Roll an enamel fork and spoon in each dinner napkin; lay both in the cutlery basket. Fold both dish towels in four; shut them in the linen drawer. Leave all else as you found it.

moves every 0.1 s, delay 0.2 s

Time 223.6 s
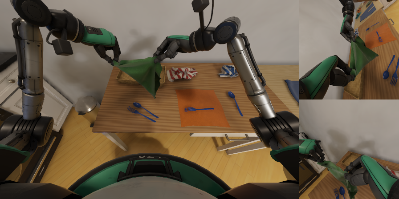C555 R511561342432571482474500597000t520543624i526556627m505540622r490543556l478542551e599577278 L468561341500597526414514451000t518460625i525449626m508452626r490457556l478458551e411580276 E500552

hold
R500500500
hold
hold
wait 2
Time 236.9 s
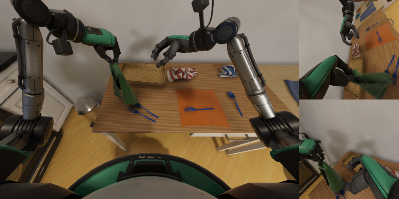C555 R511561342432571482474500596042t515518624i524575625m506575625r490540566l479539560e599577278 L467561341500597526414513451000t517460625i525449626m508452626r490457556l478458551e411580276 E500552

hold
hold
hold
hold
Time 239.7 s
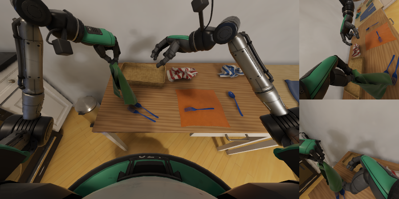C555 R510561342432571481474500596042t515518624i524575625m506575625r490540566l479539560e604572278 L467561341500597526414513451000t517460625i525449626m508452626r490457556l478458551e411580276 E500552

Re518469499
Re515469499
Rt500501500i500499500m500499500e512472499
R504501499499500504500t500505500i500495500m500495500e513481492 L501493502
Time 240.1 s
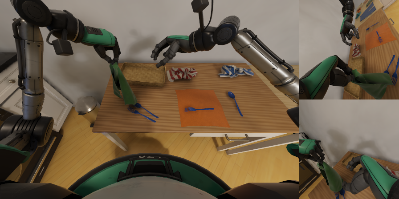C555 R511561342432571482474500596042t515518624i524575625m506575625r490540566l479539560e613559278 L467561341500597526414513451000t517460625i525449626m508452626r490457556l478458551e411580276 E500552

R508506497498502510500 L501486503
R511510496498503515500t500504500i500495500m500495500 L502480504
R511511496498503516500t500501500i500499500m500499500 L503478505
R511511496497503516500t500506499i499497499m500497499r500500499l500500499 L503479505
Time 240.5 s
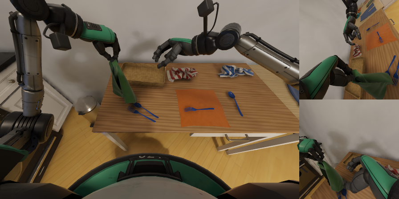C555 R512562341426564481475499597033t515522624i524571625m506570625r490540566l479539560e618552275 L468558342500597526414513451000t517460625i525449626m508452626r490457556l478458551e412578278 E500552

R511511496497503516500t500502500i500499500m500499500r500501500 L502479505
R511511496497503516500t500504500i500498500m500497500r500500499 L501479505e496480512
R511511496497503515500t500498501i500502501m500501501r500500501 L501478505e495478511
R510511496497503515500t500499500i500501500m500501500l500500501 L502478505
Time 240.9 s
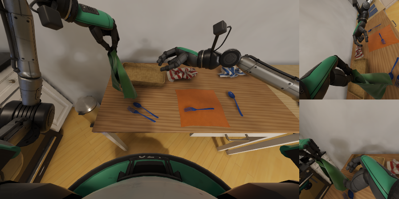C555 R516566340412545483480498598027t515526624i524568625m506568625r490540566l479539559e623555265 L469549344500597526414513451000t517460625i525449626m508452626r490457556l478458551e413573284 E500552

R509511495498503516500 L503478505e501481511
R509512496497504516500i500499500 L503480505e496478509
R509511496497504516500 L502479505e496479509
R507510496497503515500 L503480504
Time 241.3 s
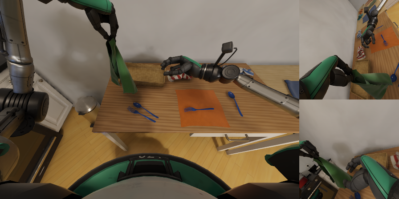C555 R520570338404524486485498599029t515525624i524569625m506569625r490540566l479539560e624560257 L470541346500597526414513451000t517460625i525449626m508452626r490457556l478458551e412564289 E500552

R504509496498503516500 L504480504
R500508497497503517500 L505480505e505482509
R496510497496504518500 L506480505e499478506
R491509498496504518500 L507481504e500478506
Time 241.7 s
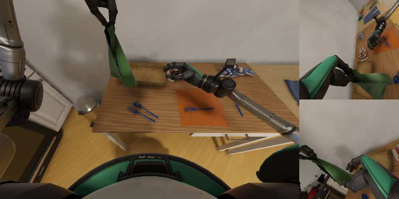C555 R523573337400502490490499600029t515525624i523569625m506569625r490540567l478539560e620572248 L471532348500597526414513451000t517460625i525449626m508452626r490457556l478458551e412556293 E500552

R488509498496505518500 L508482504
R486508498496505518500 L509483505
R485508497496505518500 L509483505
R485507498496505518500 L509483504
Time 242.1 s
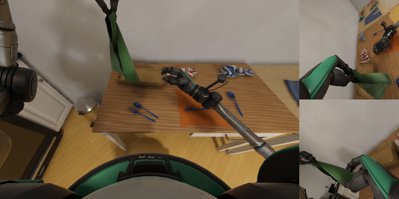C555 R519576336403476497496504600029t515525624i523569625m506569625r490540567l478539560e608589240 L474525350500597526414513451000t517460625i525449626m508452626r490457556l478458551e413548296 E500552

R484508498496505518500e454524483 L509482503
R484508497496504518500 L508483503
R484509497496504518500 L508483503
R485508498496505518500 L508483504
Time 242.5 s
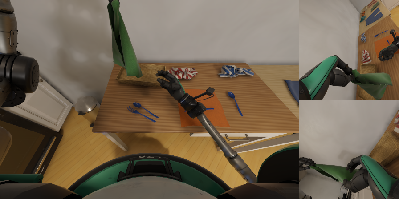C555 R513579336412452506501509600029t515525624i523568625m506569625r490540567l478539560e590601232 L478518352500597526414513451000t517460625i525449626m508452626r490457556l478458551e418542299 E500552

R484507498496505518500 L509482504
R483507497496505518500 L509482504
R483506497496504518500 L509482504
R488504498497503513500 L506487503
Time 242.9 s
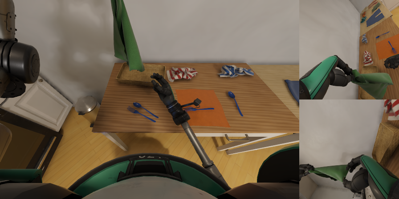C555 R508581335428432514505516599029t515525624i523569625m506569625r490540567l478539560e569606226 L481511354500597526414513451000t517460625i525449626m508452626r490457556l478458551e422536302 E500552

L503494501
L501499500
R501500500500500500500
hold
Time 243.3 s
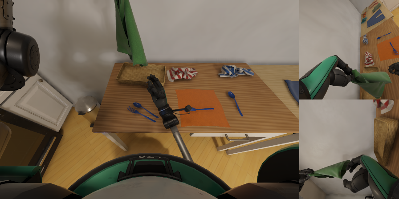C555 R504582335439423519506520598029t515525624i523569625m506569625r490540567l478539560e555606222 L483507355500597526414513451000t517460625i525449626m508452626r490457556l478458551e426531303 E500552

hold
hold
hold
hold
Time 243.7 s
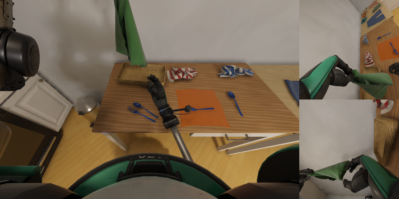C555 R504582335440423519506520598029t515525624i523568625m506569625r490540567l478539560e555606222 L483507355500597526414513451000t517460625i525449626m508452626r490457556l478458551e425531303 E500552

hold
hold
hold
hold
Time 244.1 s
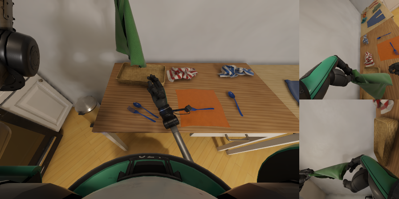C555 R504582335440423519506520598029t515525624i523569625m506569625r490540567l478539560e555606222 L483507355500597526414513451000t517460625i525449626m508452626r490457556l478458551e425531303 E500552

hold
hold
hold
hold
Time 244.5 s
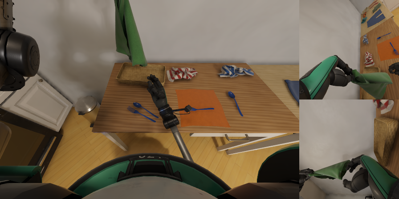C555 R504582335440423519506520598029t515525624i523569625m506569625r490540567l478539560e555606222 L483507355500597526414513451000t517460625i525449626m508452626r490457556l478458551e425531303 E500552

hold
hold
hold
hold
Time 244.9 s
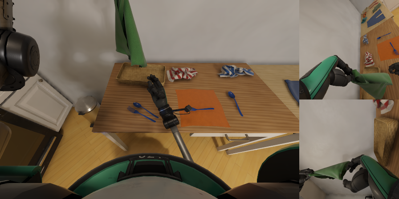C555 R504582335440423519506520598029t515525624i523569625m506569625r490540567l478539560e555606222 L483507355500597526414513451000t517460625i525449626m508452626r490457556l478458551e425531303 E500552

hold
hold
hold
hold
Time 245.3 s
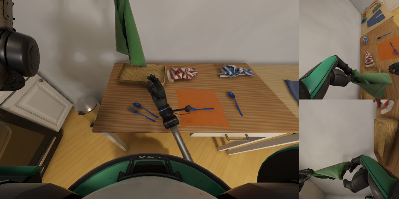C555 R504582335440423519506520598029t515525624i523568625m506569625r490540567l478539560e555606222 L483507355500597526414513451000t517460625i525449626m508452626r490457556l478458551e425531303 E500552

hold
hold
hold
hold
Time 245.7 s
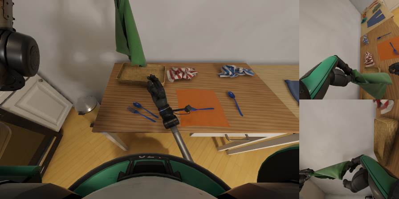C555 R504582335440423519506520598029t515525624i523568625m506569625r490540567l478539560e555606222 L483507355500597526414513451000t517460625i525449626m508453626r490457556l478458551e425531303 E500552

R504499499500501494500 L500505499502499496500
R508498498499502487500 L500510498504498492500
R511497497499502483500 L499514497505497489500
R511496498499502483500e536498498 L500514497505497489500
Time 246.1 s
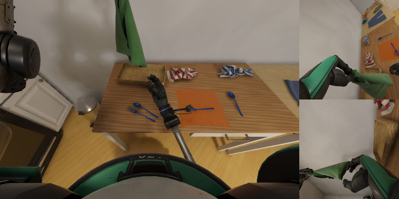C555 R505582334436426520508520598029t515525624i523569625m506569625r490540567l478539560e556606222 L483508354503596528415517450000t517460625i525449626m508453625r490457556l478458551e425533303 E500552

R510496498499502484500 L500514498505497489500
R510496499499502484500 L500513498505497490500
R509496499499502484500e532493501 L501513497505497489500
R509496499499503484500 L500513497505497489500
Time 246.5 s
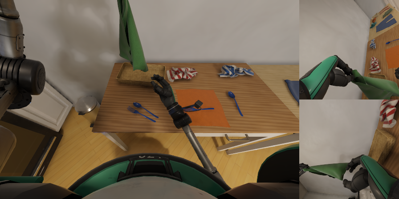C555 R509581334421444523515519597029t515525624i523568625m506569625r490540567l478539560e570605221 L484513354517592536421534449000t517460625i525449626m508453625r490457556l478458551e419545300 E500552

R509496498499503484500 L500514497505497489500
R510496498499502484500 L500515498505497490500
R510495499499502484500 L500515498505497490500
R509496499499502484500 L500514498505497489500
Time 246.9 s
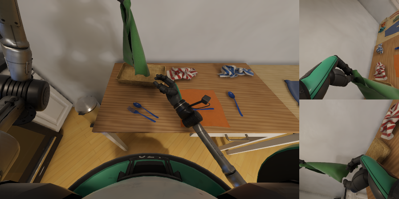C555 R512581334411464527523516596029t515525624i523568625m506569625r490540567l478539560e584602222 L484519353528585543430549448000t517461625i524450626m508453625r490457556l478458551e416557294 E500552

R509496499499502483500 L500514497505497489500
R509495498499502483500 L500514497505497489500
R508495498499502484500 L500514497505497490500
R508495498499502484500 L501515498505497490500
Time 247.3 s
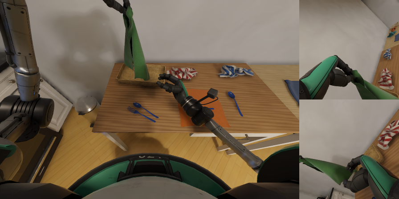C555 R516580333406486530529511595029t515525624i523568625m506569625r490540567l478539560e605591230 L485524352539577551441563450000t517461625i524450626m507454625r490457556l478458551e414570287 E500552

R508496499499502483500 L501515498505497489500
R508496499499502483500 L501515497505497489500
R508496499499502484500 L500514497505497489500
R507496498499502485500 L500513497505497490500
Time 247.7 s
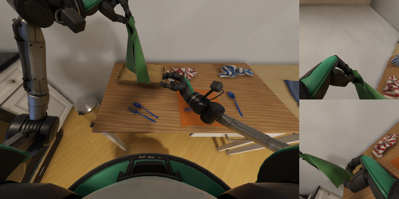C555 R519579333406509533533505594029t515525624i523568625m506569625r490540567l478539560e621574241 L485530352547566558453575453000t517461625i524450626m507454625r490457556l478458551e414581277 E500552

R505498499499502490500 L500509498503498494500
hold
R500500500
L500500500500500500500
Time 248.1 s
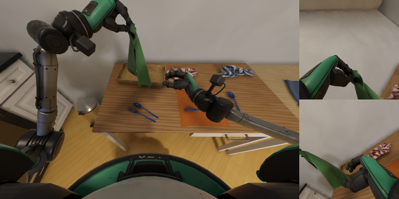C555 R522579333410525536537500593029t515525624i523568625m506569625r490540567l478539560e626563246 L485534351552557563464582456000t517461625i524450626m507454625r490457556l478458551e417590268 E500552

hold
hold
hold
hold
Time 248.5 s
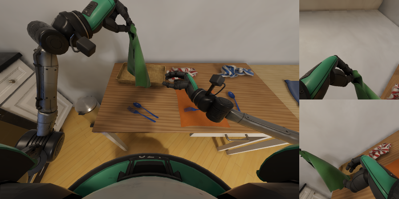C555 R522579332410525535537500593029t515525624i523568625m506569625r490540567l478539560e626562246 L485534351552557563464582456000t517461625i524450626m507454625r490457556l478458551e417590267 E500552

hold
hold
hold
hold
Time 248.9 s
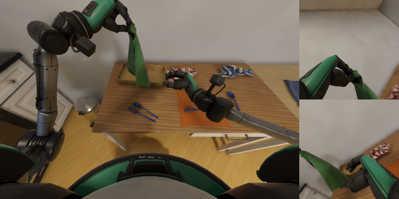C555 R522579333410525535537500593029t515525624i523568625m506569625r490540567l478539560e626562246 L485534351552557563464582456000t517461625i524450626m507454625r490457556l478458551e417590267 E500552

hold
hold
hold
hold
